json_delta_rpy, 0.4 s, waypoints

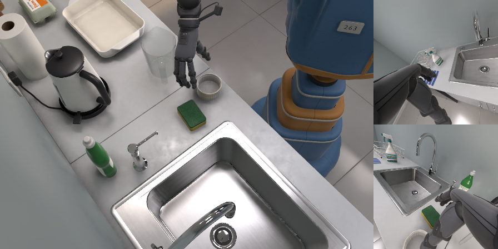R 237 -483 1029, 16 34 -93, 93 -37 2, 96, tips 17 -13 122, 29 106 123, 6 107 125, -18 107 121. L 431 -22 1260, 0 0 -100, -100 0 0, 96, tips 17 13 122, 29 -106 123, 6 -107 125, -18 -107 121. Camera 872 -413 1910, -45 -9 -89, -11 99 -4

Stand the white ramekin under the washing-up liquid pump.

{"right": {"position": {"x": -49.2, "y": 3.7, "z": -66.0}, "rotation": {"roll": 7.8, "pitch": -1.3, "yaw": -8.4}, "thumb": {"thumb_x": 0.0, "thumb_y": 0.1, "thumb_z": 0.0}, "index": {"index_x": 0.0, "index_y": -0.1, "index_z": 0.0}, "middle": {"middle_x": 0.0, "middle_y": -0.1, "middle_z": 0.0}, "ring": {"ring_x": 0.0, "ring_y": -0.1, "ring_z": 0.0}}, "left": {"position": {"x": 0.6, "y": -0.4, "z": -0.8}}}
